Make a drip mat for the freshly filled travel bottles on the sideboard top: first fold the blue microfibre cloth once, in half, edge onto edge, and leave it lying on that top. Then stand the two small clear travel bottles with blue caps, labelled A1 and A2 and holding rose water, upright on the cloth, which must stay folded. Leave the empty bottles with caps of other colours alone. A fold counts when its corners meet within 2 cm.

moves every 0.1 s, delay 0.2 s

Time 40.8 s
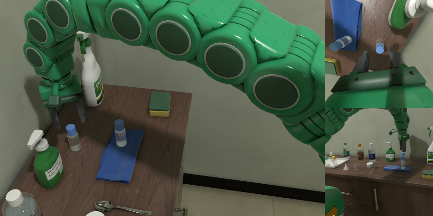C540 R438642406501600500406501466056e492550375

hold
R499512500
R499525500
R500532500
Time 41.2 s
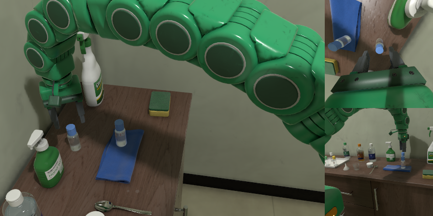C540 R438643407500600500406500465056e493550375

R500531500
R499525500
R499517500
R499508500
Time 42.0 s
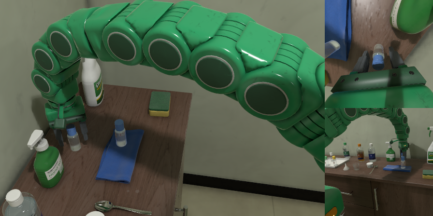C540 R437659407500600500406500465055e489560377

hold
hold
hold
R500499500500500500493
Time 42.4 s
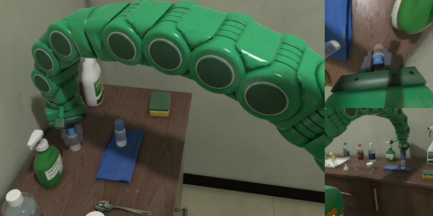C540 R437659407500600500406500465029e489560377

R500499500500500500504
hold
hold
hold
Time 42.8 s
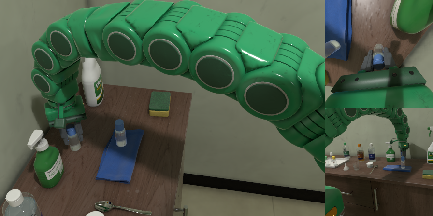C540 R437659407500600500406500465029e489560377

hold
R502487499
R505475496
R517476489
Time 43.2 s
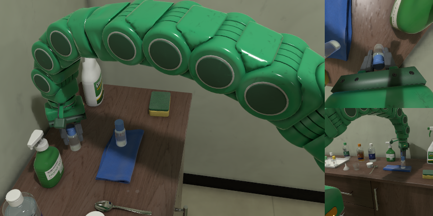C540 R437659407500600500406500465029e489560377

R530484481
R539490476
R543496473e522470479
R543500473e522475481
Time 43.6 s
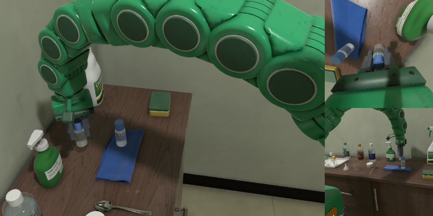C540 R446650401499600500406499465029e495549371

R540503474e520481483
R531510481
R519518489
R508519495
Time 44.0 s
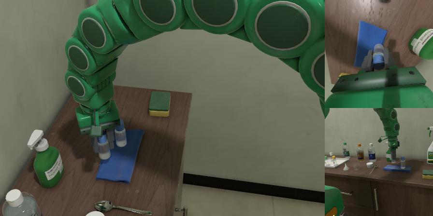C540 R463650390499600500406499465029e505537362

R503513498
R501506499
hold
R500500500
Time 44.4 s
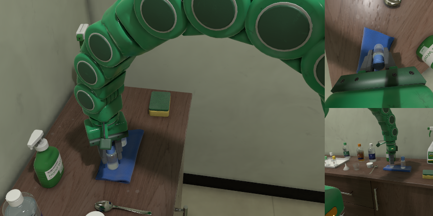C540 R466657388500600500406500465029e505540362

hold
R500500500500501500523
hold
hold
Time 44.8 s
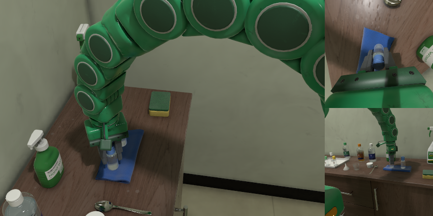C540 R466657388500600500406500465030e505540362

hold
R500500500500500500505
R500492500
R500479500500500500509
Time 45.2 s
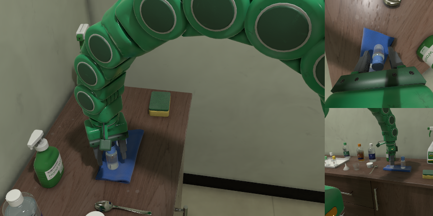C540 R466657388500600500406500466057e505540361

R500464500
R501454500500500500520
R500449500
R499448500500500500514
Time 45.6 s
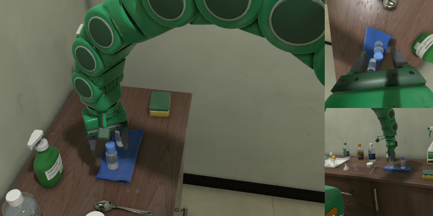C540 R467646388500600500406500466073e508534360

R499456500
R500471499
R500485499
R500494500
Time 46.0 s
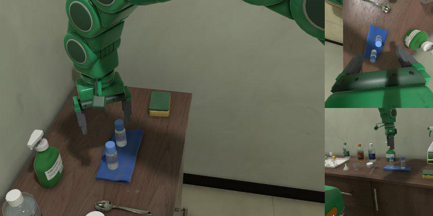C540 R466626388499600501406500466094e514522356

hold
hold
hold
hold
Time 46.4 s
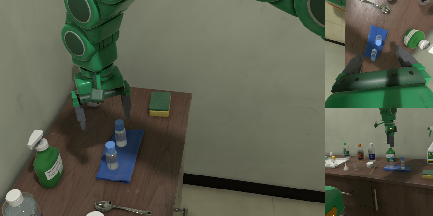C540 R466623388500600500406500466094e515520355

hold
hold
hold
hold
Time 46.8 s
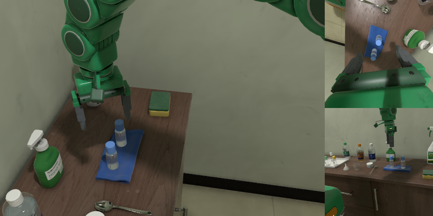C540 R466624388500600500406500466094e515520355

hold
hold
hold
hold
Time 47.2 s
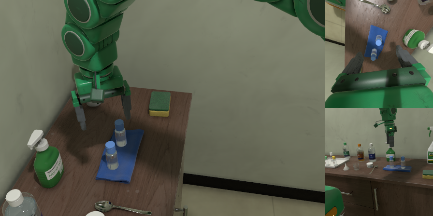C540 R466624388500600500406500466094e515520355

done
